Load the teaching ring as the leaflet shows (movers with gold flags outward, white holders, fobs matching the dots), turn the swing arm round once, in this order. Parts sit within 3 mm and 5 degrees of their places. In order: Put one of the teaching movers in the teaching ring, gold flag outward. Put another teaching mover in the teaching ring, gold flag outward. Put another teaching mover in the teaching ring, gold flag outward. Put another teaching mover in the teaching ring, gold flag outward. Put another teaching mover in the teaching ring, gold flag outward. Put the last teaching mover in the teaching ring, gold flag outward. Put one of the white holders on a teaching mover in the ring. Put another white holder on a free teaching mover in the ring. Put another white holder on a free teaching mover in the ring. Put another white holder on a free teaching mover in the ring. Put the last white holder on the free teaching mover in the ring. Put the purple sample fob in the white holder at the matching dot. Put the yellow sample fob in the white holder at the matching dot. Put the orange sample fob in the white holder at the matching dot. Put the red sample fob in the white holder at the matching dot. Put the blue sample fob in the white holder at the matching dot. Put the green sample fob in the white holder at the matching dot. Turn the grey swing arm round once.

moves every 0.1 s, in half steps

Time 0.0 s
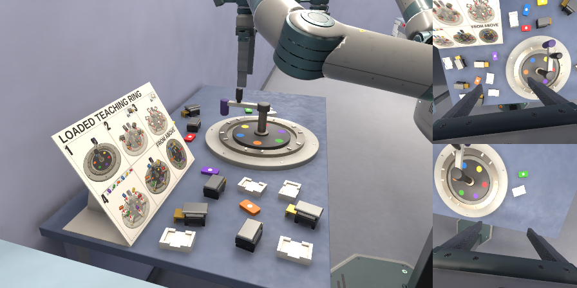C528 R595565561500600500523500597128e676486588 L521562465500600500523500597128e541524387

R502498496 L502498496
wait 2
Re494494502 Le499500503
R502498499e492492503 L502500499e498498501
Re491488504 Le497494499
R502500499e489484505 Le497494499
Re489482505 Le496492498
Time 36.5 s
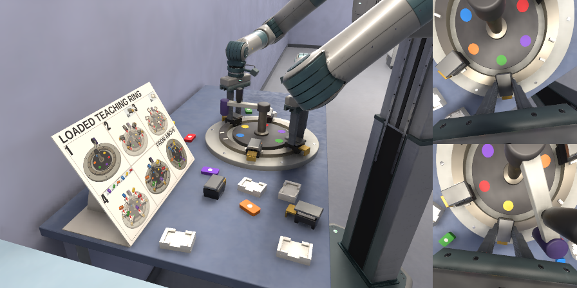C528 R519624542500600500427500431038e566546613 L571624487500600499573501568038e552546406

R502498499500500500513 L502502499502500499513
hold
hold
L503498498
R504484499 L503486498
R504466499 L502472496
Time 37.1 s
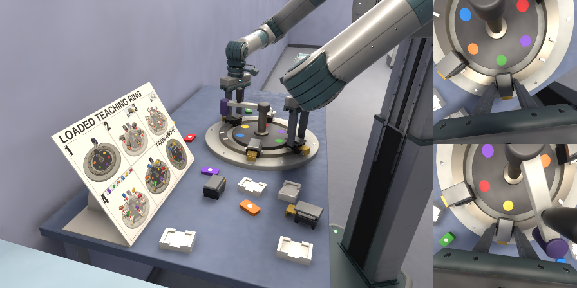C528 R519624542500600500427500431051e566546613 L571624487500600500573500568051e552546405

R506432501 L499454477500498500500
R506398501 L495444450500496500504
R503376498 L491450406500492500500
R502368492501498502500 L486468364500488500500
R490384471500486500500 L482486333500484500500e545454328
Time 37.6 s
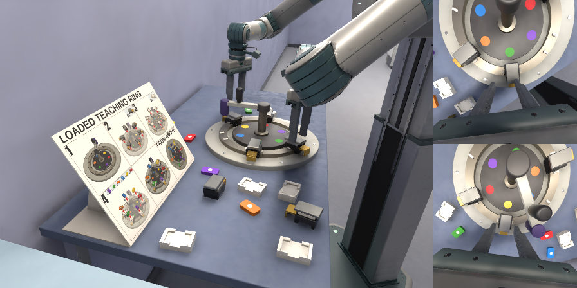C528 R520606543499600500427499431051e562540616 L569615476500600500571500571055e551539393

R473408446500470500500 L479498318500484500500
R452442412502450499500 L480500315500484500500
R437470383502434499504 L476500317500484500503
R429488362502424499500 L477498319498482501500
R427494351502420499500 L477496319498482501496
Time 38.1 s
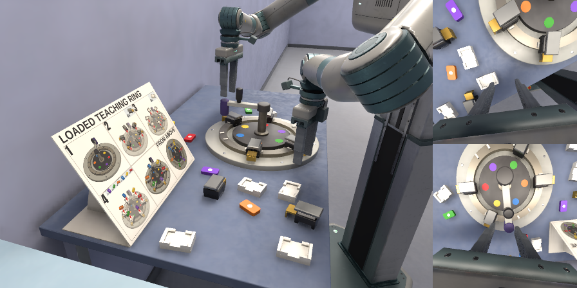C528 R510594526500600500454500411055e547540601 L564615440500600500562500578058e566528357

R432496345500418500500 L480496319498482501500
R441498339501418502500 L484500322500484500500
R450498335499418503500 L489504343500486500500
R461496330498418501500 L492506372500488500500
R471498331498416501503 L494512414
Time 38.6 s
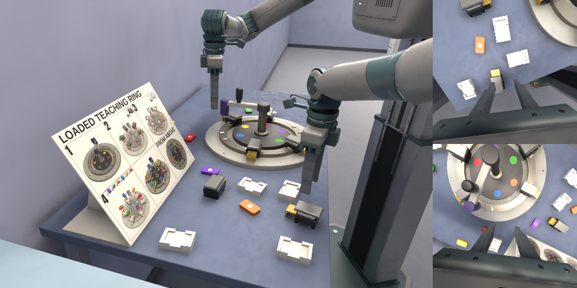C528 R498594494500600501508501400055e529539572 L560616407500600500553499585054e587514334

R482500333498416501500 L497522453
R492504333498416501496 L501526480
R501508332498418501500 L503524493
R510524331498418501500 L502516499
R517546331498418501500 L503508501
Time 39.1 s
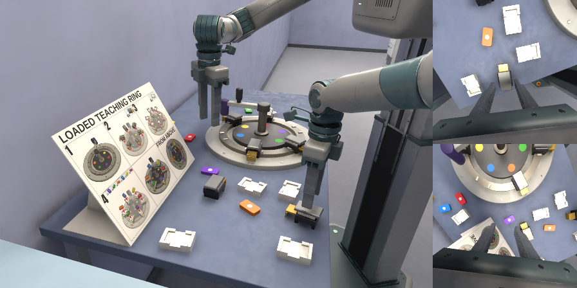C528 R495595464501600501557501418054e521533541 L559620400500600500552500585054e591513332

R524572338498420501500
R528594350497426502500
R524600379497440502500
R518596417497458502500
R512580453
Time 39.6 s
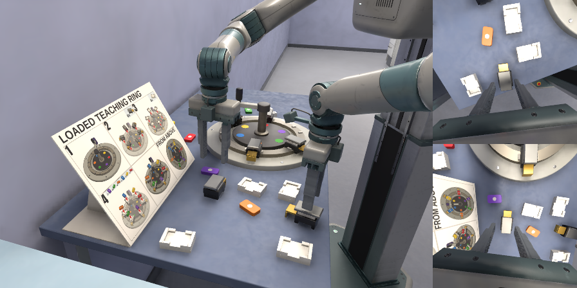C528 R499611433501600501589500455054e526534512 L560621400500600500552500585054e591514332

R505562479
R504540495
hold
hold
hold
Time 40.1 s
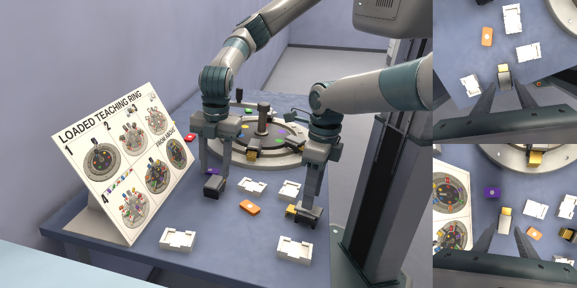C528 R500621429500600500592500461054e529536507 L560621400500600500552500585054e591514332

hold
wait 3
R501498504 L501498504
R502498506 L500498507
hold
hold
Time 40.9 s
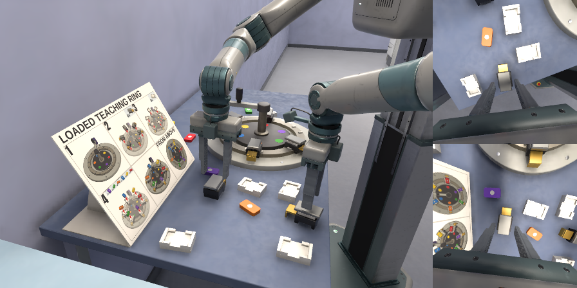C528 R500621429500600500592500461054e529536508 L559621401500600500552500585054e591514332

hold
hold
R502508503 L504506502
R502520503 L504518502
R503532505 L504530502
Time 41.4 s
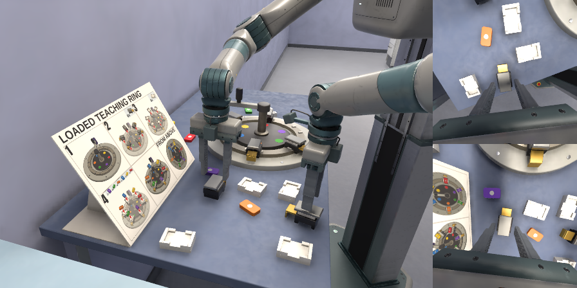C528 R500623430500600500592500461054e530537508 L560623401500600500552500585054e591515333

R501538504 L503538501
R501536504 L502536499
R499528503 L502532499
R501518502 L503520501
R504510502 L501510502
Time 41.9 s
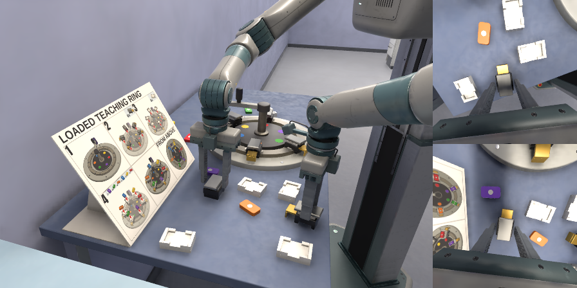C528 R500629430500600500592500461054e532539506 L560629400500600500552500585054e591518334

hold
hold
hold
R501498502500500500475 L502498503500500500475
hold
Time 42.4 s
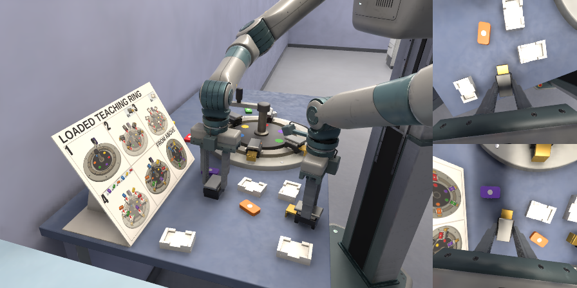C528 R500630430500600500592500461038e532539506 L560629400500600500552500585038e591518334

hold
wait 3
R502496503
Le513514501
Le526524499
Le536534499
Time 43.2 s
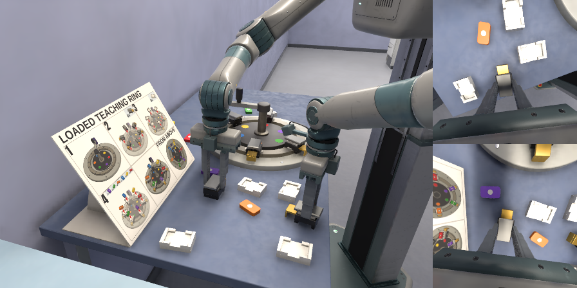C528 R500630430500600500592500461038e532539506 L560629401500600500552500585038e592520334

Le539536500
Le536536502
hold
hold
hold
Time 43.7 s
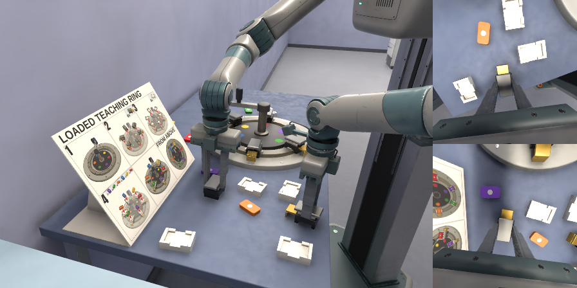C528 R500630430500600500592500461038e532539506 L560629401500600500552500585038e598526334

L501498502
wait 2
R502480511500490500500 L504478512498492501500
R503460525500478500500 L505456525498478501500
R504436563500448500500 L511422558500450500500
R508420604500418500500e445476628 L517396588500422500500
